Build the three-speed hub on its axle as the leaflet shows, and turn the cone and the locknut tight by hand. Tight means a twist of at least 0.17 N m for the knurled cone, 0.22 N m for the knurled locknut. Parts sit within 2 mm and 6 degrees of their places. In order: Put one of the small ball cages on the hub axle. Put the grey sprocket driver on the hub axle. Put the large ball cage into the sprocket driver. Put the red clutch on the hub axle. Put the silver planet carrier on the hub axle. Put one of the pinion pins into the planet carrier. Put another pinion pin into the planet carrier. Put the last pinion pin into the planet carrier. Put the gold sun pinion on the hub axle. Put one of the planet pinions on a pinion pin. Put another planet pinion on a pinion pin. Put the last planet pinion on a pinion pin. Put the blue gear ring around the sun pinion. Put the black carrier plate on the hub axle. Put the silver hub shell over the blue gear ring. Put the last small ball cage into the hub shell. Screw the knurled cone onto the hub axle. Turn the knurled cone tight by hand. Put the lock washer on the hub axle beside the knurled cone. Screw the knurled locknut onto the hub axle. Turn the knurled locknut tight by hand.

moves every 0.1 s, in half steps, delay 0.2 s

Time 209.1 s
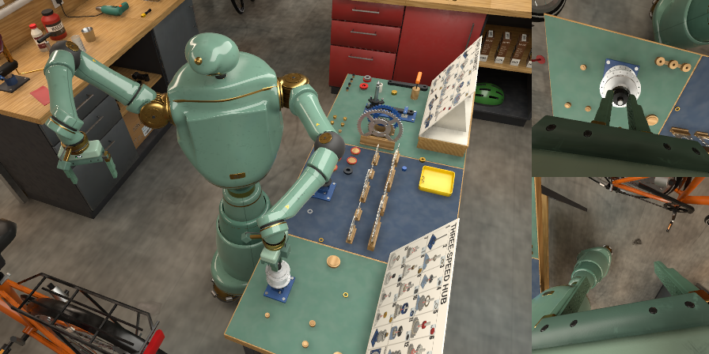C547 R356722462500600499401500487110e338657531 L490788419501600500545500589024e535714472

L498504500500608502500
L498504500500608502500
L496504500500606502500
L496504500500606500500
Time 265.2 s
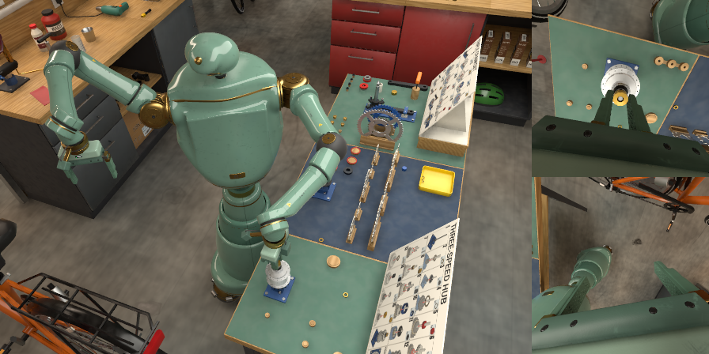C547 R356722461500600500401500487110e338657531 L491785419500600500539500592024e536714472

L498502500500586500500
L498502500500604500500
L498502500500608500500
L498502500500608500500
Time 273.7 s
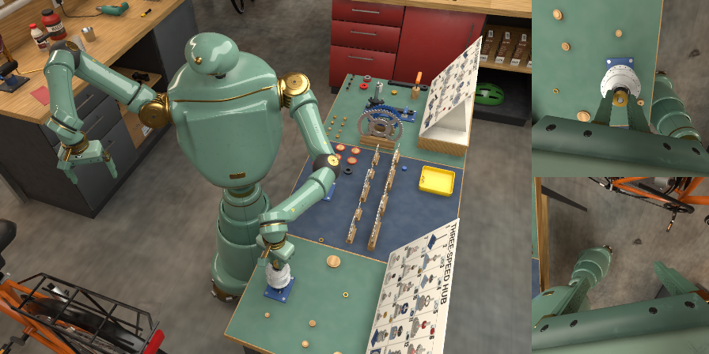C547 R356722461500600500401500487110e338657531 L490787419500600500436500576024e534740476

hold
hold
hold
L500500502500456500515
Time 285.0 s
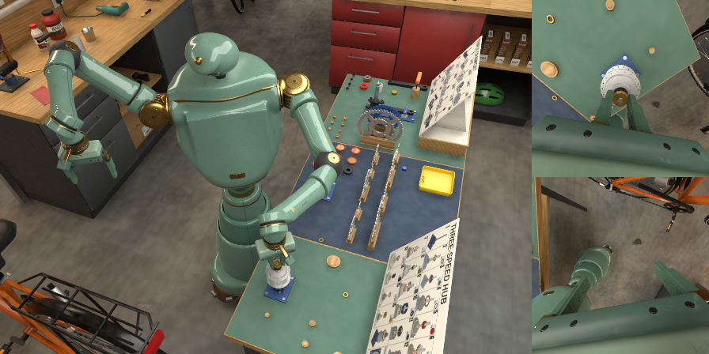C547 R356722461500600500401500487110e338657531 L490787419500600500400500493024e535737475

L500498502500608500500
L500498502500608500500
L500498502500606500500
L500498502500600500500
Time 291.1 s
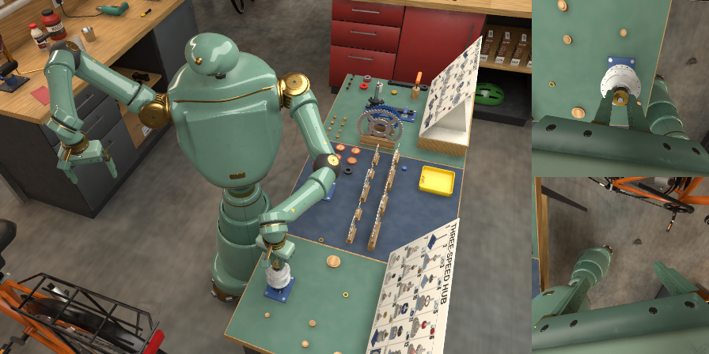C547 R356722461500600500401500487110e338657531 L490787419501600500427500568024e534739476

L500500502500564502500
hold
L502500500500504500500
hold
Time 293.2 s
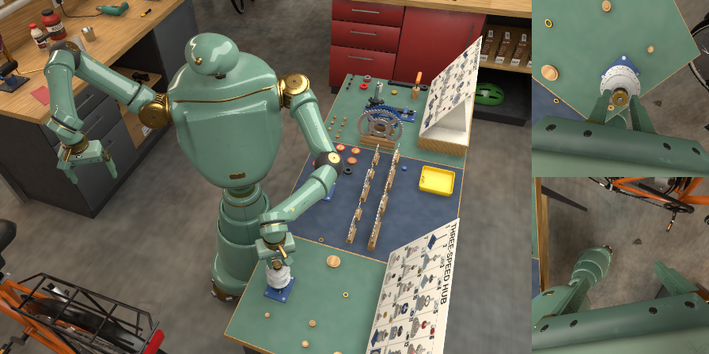C547 R356722461500600500401500487110e338657531 L490787419500600500409500458034e536734475

L500498500500394500500
L500498500500394500500
L500500502500396500500
L500500502500396500500
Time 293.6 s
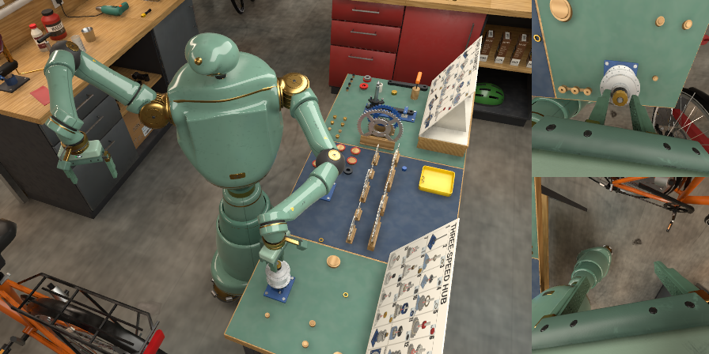C547 R356722461500600500401500487110e338657531 L490787418500600500469500405034e537731474

L500498502500410502466
L500498500500486502500
L500498500500566500500
L500498500500600500500
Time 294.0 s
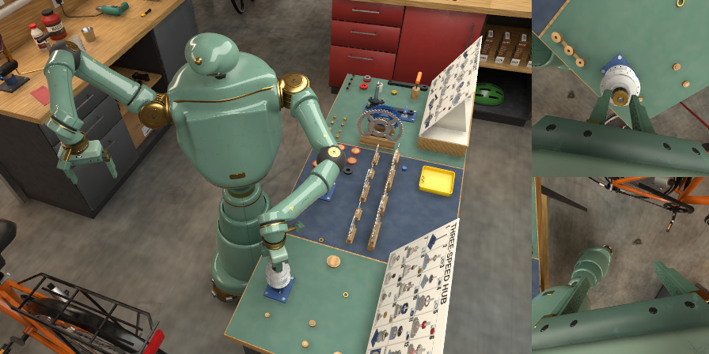C547 R356722461500600500401500487110e338657531 L490787418500600500534500406024e537729474

L500498500500608500500
L500500500500610500500
L500500500500610500500
L500500500498608500500
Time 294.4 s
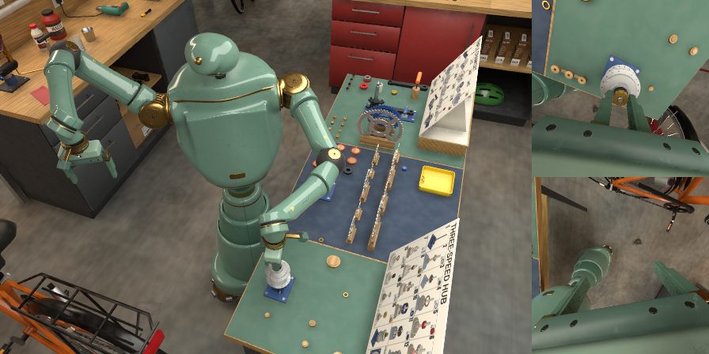C547 R356722461500600500401500487110e338657531 L490787418499600500461500408025e536733475

L500500500498608500500
L500500500500608500500
L500500500500610500500
L500500502500610500500
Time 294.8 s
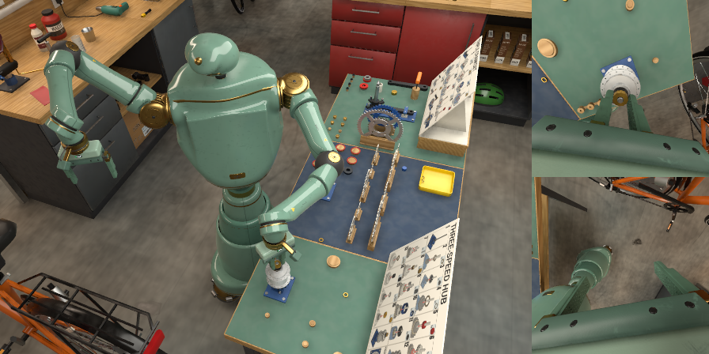C547 R356722461500600500401500487110e338657531 L490787419500600501406500466025e535736475

L500500502500600500500
L500500502500562500500
hold
L500500500
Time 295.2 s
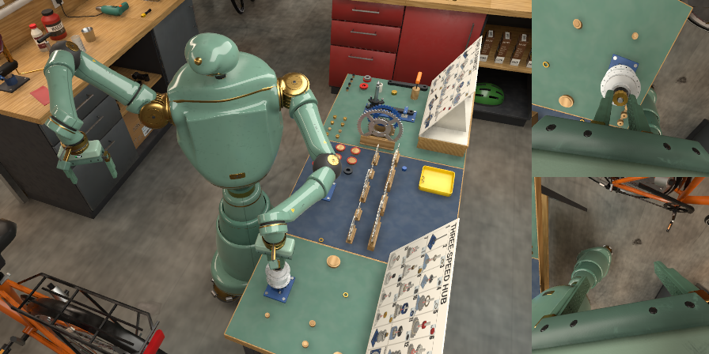C547 R356722461500600500401500487110e338657531 L490787419500600501408500540025e534739476

L500500500500502500500
hold
L500500500500506502500
L500500500500530502500
L500500500500556500500
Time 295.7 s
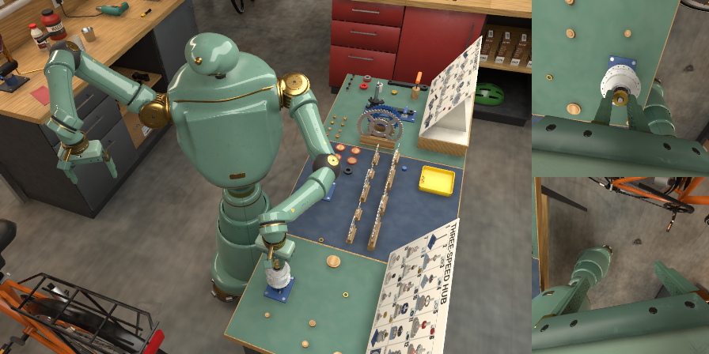C547 R356722461500600500401500487110e338657531 L490787419500600501410500544024e534739476

L500500502500566500500
L500500502500568500500
L500500502500568500500
L500500500500564500500
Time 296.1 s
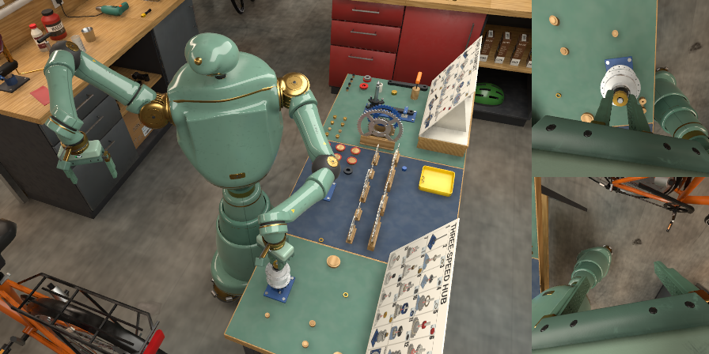C547 R356722461500600500401500487110e338657531 L490787419500600500436500576024e533740476

L500500500500540500500
hold
hold
L502500500500502500515
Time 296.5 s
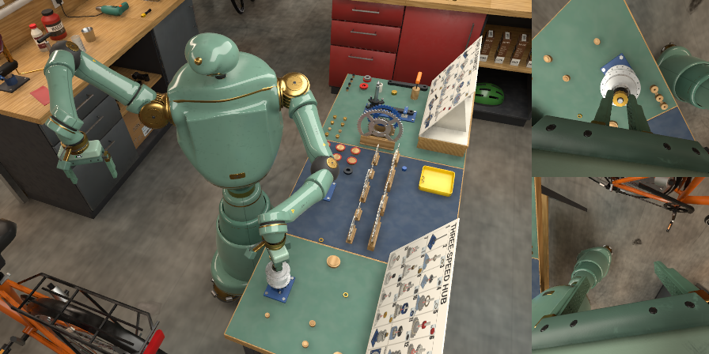C547 R356722461500600500401500487110e338657531 L490787419501600500467500594024e533741476

L502500500500502500510
hold
L500498502
L500494502
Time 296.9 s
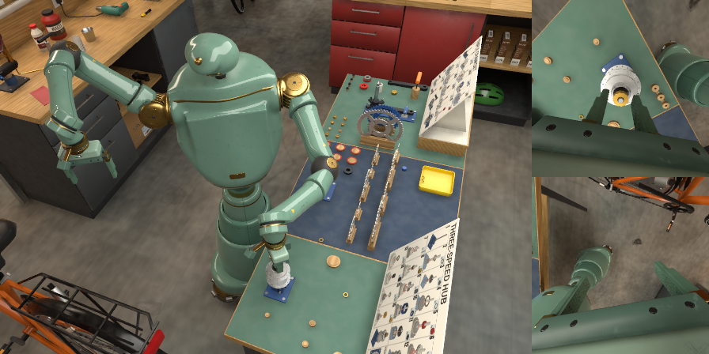C547 R356722461500600500401500487110e338657531 L491787419501600500468500595034e533742476

L500470502
L498444504500498500536
L495420516500490500500e519446490
L491406529500480500500e529432492
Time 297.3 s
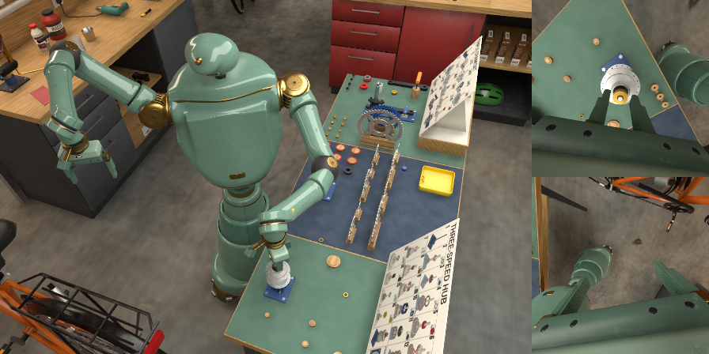C547 R356722461500600500401500487110e338657531 L491782419501600500468500595034e534738475

L488412543500472500500
L488424547502470500500
L489444539502474500500
L492462527502482500500
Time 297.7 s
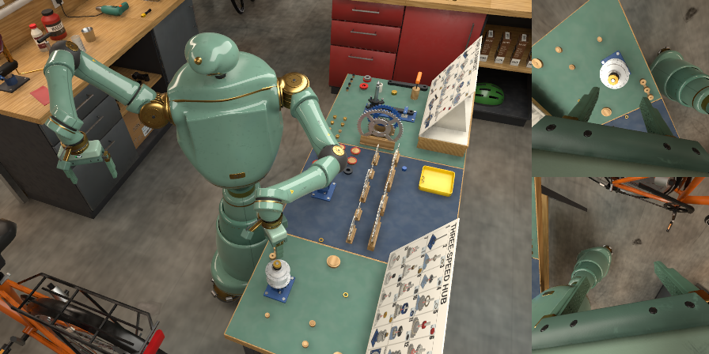C547 R356722461500600500401500487110e338657531 L488764426501600499453501588070e540724474

L495480516502490502500
hold
hold
hold
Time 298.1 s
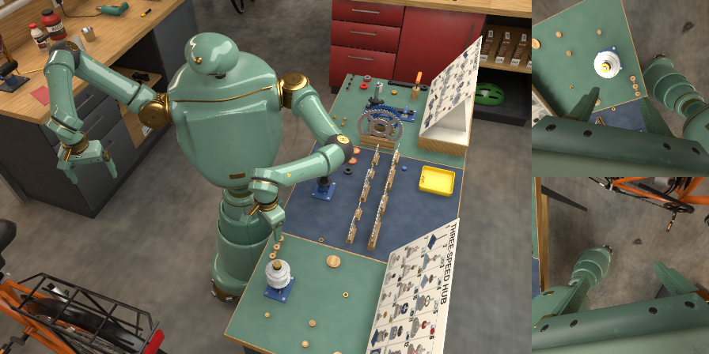C547 R356722461500600500401500487110e338657531 L487757431500600500443500582070e542719475

hold
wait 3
L498498500
hold
hold
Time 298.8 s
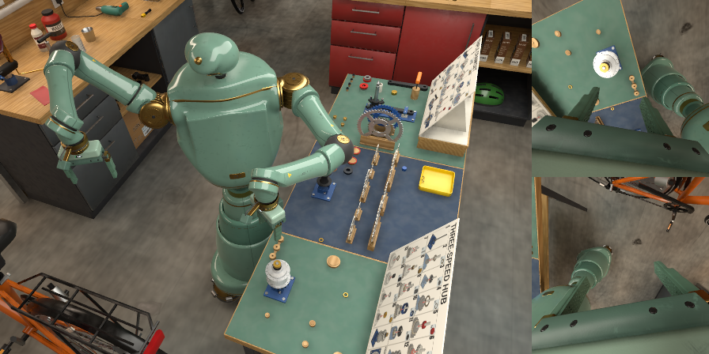C547 R356722461500600500401500487110e338657531 L487757431500600500443500582070e542719475

hold
hold
hold
hold
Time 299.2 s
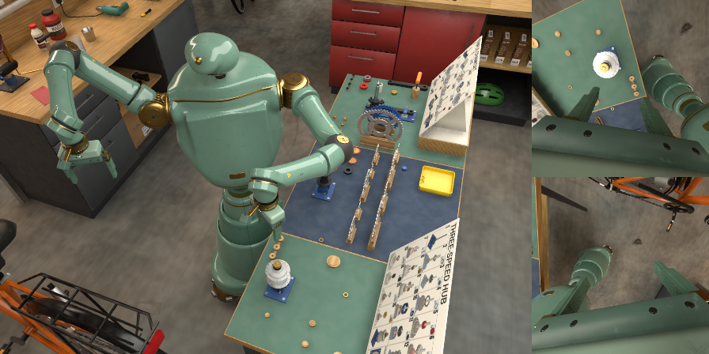C547 R356722461500600500401500487110e338657531 L487757431500600500443500582070e542719475

hold
hold
hold
hold
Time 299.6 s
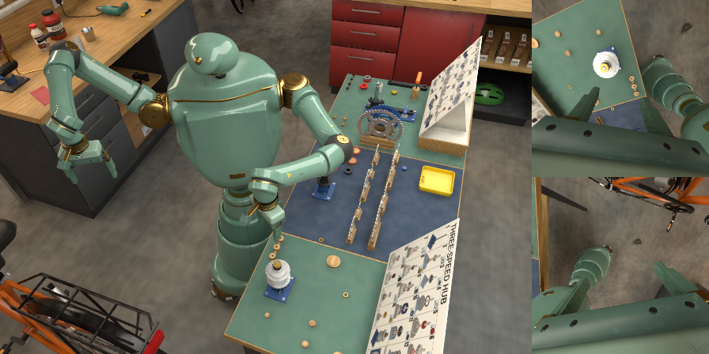C547 R356722461500600500401500487110e338657531 L487757431500600500443500582070e542719475

done
